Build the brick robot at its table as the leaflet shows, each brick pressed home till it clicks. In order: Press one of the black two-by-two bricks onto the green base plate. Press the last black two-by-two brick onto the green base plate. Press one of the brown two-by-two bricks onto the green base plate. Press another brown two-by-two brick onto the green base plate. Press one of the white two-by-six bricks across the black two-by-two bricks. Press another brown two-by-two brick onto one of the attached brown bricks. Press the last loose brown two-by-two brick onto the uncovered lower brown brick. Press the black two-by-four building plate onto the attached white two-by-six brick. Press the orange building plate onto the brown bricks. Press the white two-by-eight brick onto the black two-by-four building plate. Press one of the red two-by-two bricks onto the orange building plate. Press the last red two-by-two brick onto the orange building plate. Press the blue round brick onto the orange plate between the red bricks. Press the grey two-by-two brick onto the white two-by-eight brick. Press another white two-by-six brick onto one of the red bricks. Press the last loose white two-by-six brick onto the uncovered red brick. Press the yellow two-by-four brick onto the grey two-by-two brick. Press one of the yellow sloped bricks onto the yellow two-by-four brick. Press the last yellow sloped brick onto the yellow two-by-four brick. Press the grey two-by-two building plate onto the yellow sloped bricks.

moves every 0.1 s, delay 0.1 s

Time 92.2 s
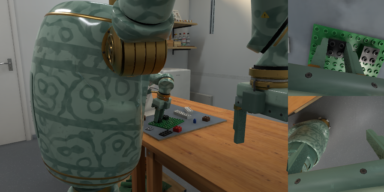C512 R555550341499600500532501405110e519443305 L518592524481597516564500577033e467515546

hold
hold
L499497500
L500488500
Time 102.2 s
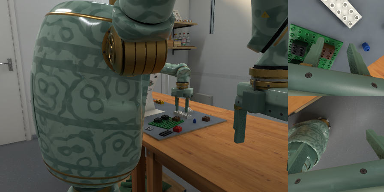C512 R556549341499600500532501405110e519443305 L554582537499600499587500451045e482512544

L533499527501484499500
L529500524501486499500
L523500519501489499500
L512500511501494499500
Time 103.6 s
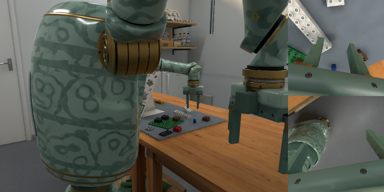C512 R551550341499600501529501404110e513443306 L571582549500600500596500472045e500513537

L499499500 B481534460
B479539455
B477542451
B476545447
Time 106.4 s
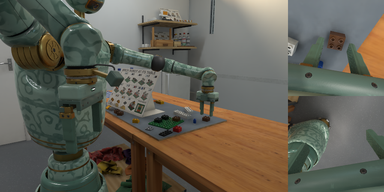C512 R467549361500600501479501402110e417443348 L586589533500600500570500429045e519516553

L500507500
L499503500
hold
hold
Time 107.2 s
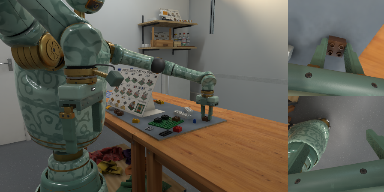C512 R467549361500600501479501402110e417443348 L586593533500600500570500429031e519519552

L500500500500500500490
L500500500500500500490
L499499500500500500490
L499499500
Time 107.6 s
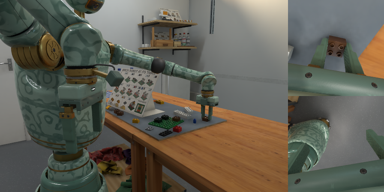C512 R467549361500600501479501402110e417443348 L586593533500600500570500429030e519519552

hold
hold
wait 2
L500488500
L497476499
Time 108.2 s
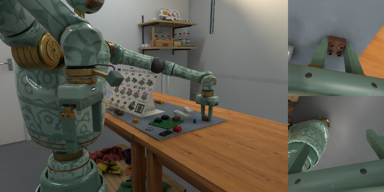C512 R467549361500600501479501402110e417443348 L586593533500600500570500429030e519519552

L485472495
L471476489500498500500
L459484484
L452490481499498501500
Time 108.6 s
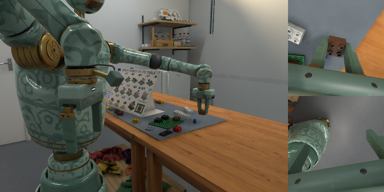C512 R467549361500600501479501402110e417443348 L578582529502600500571499430030e516513561

L448495480499497502500
L448497480500497502500
L448499480500497502500
L448500480
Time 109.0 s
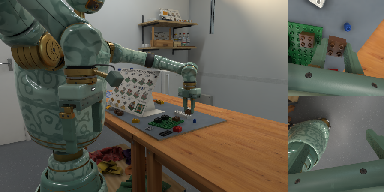C512 R467549361500600501479501402110e417443348 L557580521501600500574500432030e508512572

L449501480500498501500
L450502481500497501500
L457506484
L466509487499498501500
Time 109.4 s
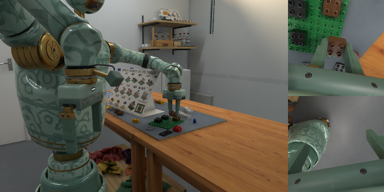C512 R467549361500600501479501402110e417443348 L536581513501600500576500435030e504513576

L479514492
L490516496
L497511498
hold
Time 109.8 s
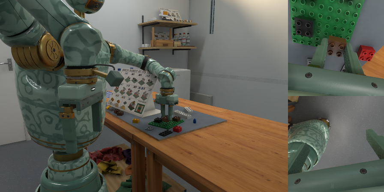C512 R467549361500600501479501402110e417443348 L528587510500600500577500436030e503516576

hold
hold
L501505501
L501509501501500500500
L501509501
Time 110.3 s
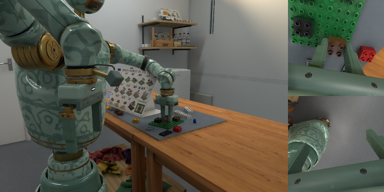C512 R467549361500600501479501402110e417443348 L529588510500600500577500436030e503517576

L500506501
L500504500
L500503500
hold
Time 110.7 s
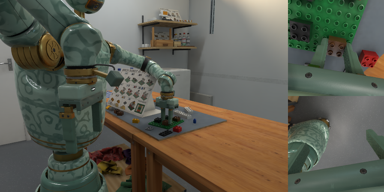C512 R467549361500600501479501402110e417443348 L529591510500600500577500436030e503518575

hold
L499504500
L499507500
L499509500
L499509500500500500500
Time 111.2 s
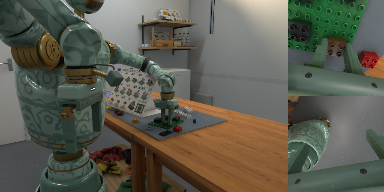C512 R467549361500600501479501402110e417443348 L529592510500600500577500436030e503519575

L499510500
hold
hold
L499504501
L499500501500500500515
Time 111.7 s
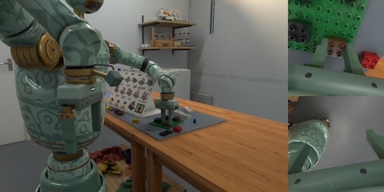C512 R467550361500600501479501402110e417443348 L529592510500600500577500436030e503519575

L499499500
hold
hold
L500498500
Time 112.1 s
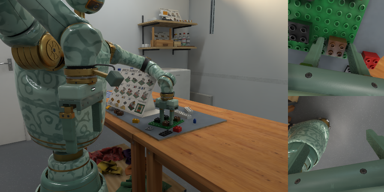C512 R467549361500600501479501402110e417443349 L529592510500600500577500436045e503519575

L500489500
L500480500500499500500
L500475501500498500500
L499476500500497500500
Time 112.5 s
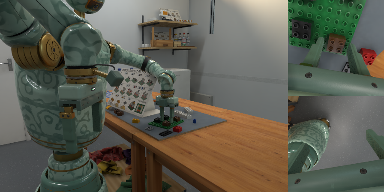C512 R467549361500600501479501402110e417443349 L529587510500600500577500437045e503517576

L500485500500497500500
L500495500
hold
hold
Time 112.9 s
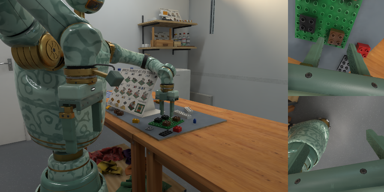C512 R467549361500600501479501402110e417443348 L529581510501600500579500439045e503514577

B501499500
B504496500
B509492500
B513488500
B517483500
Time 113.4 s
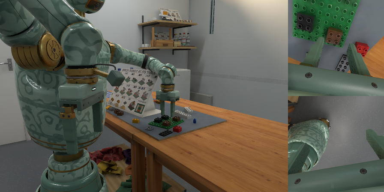C512 R468549359500600501479501402110e419443346 L530581509501600500579500439045e504514575

B521480499
B524477499
B526475500
B527473500
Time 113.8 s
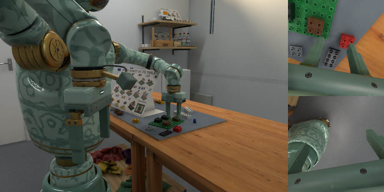C512 R475549349500600501479501402110e425443337 L537581498501600500579500439045e511514565

B528473500
B528473500
B528474499
B526475499
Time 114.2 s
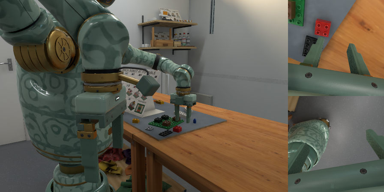C512 R484549335500600501479501402110e434443323 L546581485500600500579500439045e520514551

B523477500
B520480500
B517484500
B513488500
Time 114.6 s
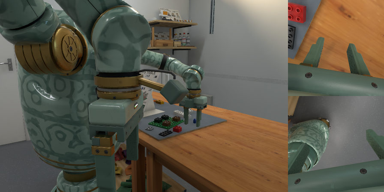C512 R492550323500600501479501402110e442443311 L554581473500600501579500439045e528514539

B508493500
hold
hold
hold
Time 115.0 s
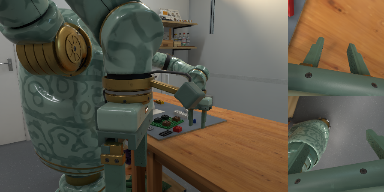C512 R495550319500600501479501402110e445443307 L557581468500600501579500439045e531514535

hold
hold
L501499512500498500500
L502499525500495500500
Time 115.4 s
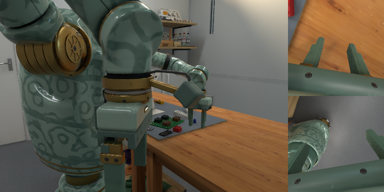C512 R495550319500600501479501402110e445443307 L557581469500600500579500439045e531514535

L503500536500493500500
L504500543500492500500
L505500549500491500500
L505500553500490500500
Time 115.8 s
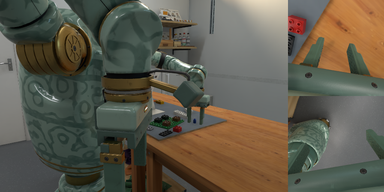C512 R495549319500600501479501402110e445443307 L558581483500600500585500447045e522511543

L506500555500489500500
L506500554500489500500
L505500554500490500500
L505500554500490500500
